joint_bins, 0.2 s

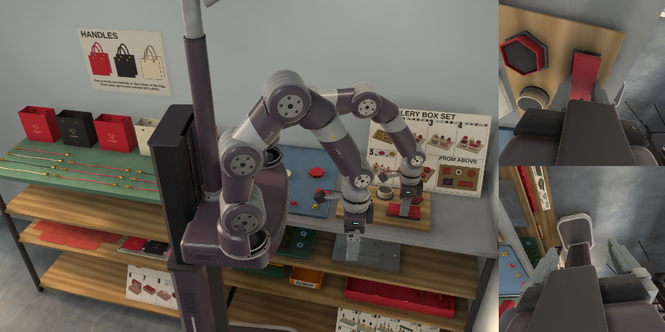R joints -15 2 25 122 0 31 15, 328 -118 251, 0 0 -100, 0 -100 0, 94. L joints 10 63 15 69 0 33 -19, 533 276 49, 0 0 -100, -15 -99 0, 39. Torso joints 783. Base. Camera 245 -1033 1122, -15 81 -57, 99 15 -6

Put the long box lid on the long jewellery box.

128 128 128 129 128 128 128 255 128 124 128 131 128 129 128 78 128 128 128 128
